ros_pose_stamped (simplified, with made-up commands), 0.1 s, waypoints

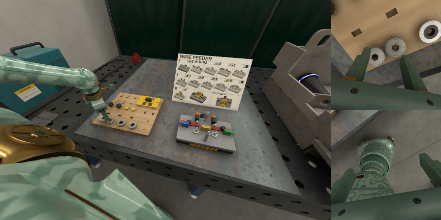R 334 -195 333, 0 0 -100, 0 -100 0, 110. L 292 534 74, 2 3 -100, -33 -94 -4, 51. Base. Head 35 44. Camera 146 47 494, 59 41 -70, 57 -82 0
right_pose: {position: {x: 0.3343, y: -0.1946, z: 0.3328}, orientation: {x: -1.000, y: 0.000, z: 0.001, w: 0.000}}
right_gripper: {position: 0.1100}
left_pose: {position: {x: 0.2919, y: 0.5341, z: 0.0735}, orientation: {x: -0.986, y: 0.168, z: -0.006, w: 0.017}}
left_gripper: {position: 0.0509}
base: {forward: 0.0000, left: 0.0000, turn_left: 0.000}
head: {pan: 0.611, tilt: 0.769}

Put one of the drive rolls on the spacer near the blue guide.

right_pose: {position: {x: 0.3340, y: -0.1945, z: 0.3320}, orientation: {x: -1.000, y: 0.000, z: 0.000, w: 0.000}}
left_pose: {position: {x: 0.2892, y: 0.5376, z: 0.0728}, orientation: {x: -0.982, y: 0.190, z: -0.005, w: 0.018}}
base: {forward: 0.0000, left: 0.0000, turn_left: -0.001}
head: {pan: 0.607, tilt: 0.769}
